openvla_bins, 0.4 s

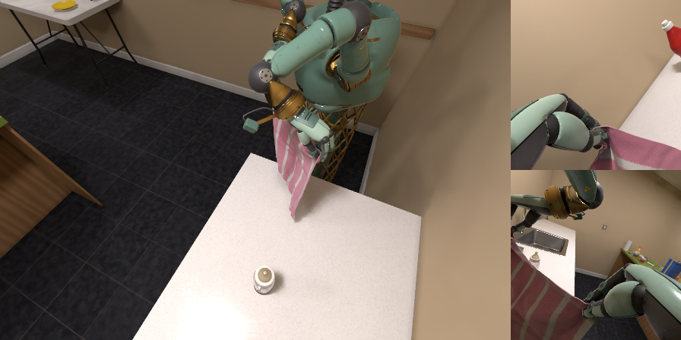R 55 -228 645, 9 88 46, -78 35 -52, 0, tips 12 35 106, 19 41 105, 3 41 107. L 136 -33 514, 29 60 75, -81 -26 52, 0, tips 17 -42 102, 14 -50 107, 4 -38 102. Camera 714, 0 -57 -82

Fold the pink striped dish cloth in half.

140 117 135 138 110 107 0 128 128 128 128 128 128 128 128 128 179 102 146 161 118 95 1 128 128 128 128 128 128 128 128 128
